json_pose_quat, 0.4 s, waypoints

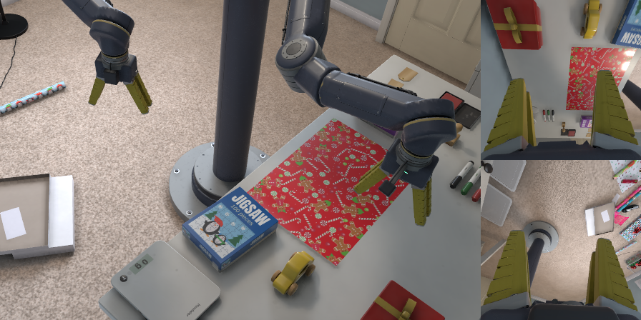R 605 0 310, 0 0 -100, 40 -92 0, 110. L 560 723 405, 0 0 -100, 0 -100 0, 110. Camera 1347 776 1265, -60 -32 -74, -55 83 8
{"right": {"position": [0.605, 0.000, 0.310], "rotation": [0.000, 0.979, 0.205, 0.000], "gripper": 0.110}, "left": {"position": [0.560, 0.723, 0.405], "rotation": [0.000, 1.000, 0.000, 0.000], "gripper": 0.110}}

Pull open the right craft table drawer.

{"right": {"position": [0.606, 0.008, 0.302], "rotation": [-0.005, 0.976, 0.218, 0.013], "gripper": 0.070}}
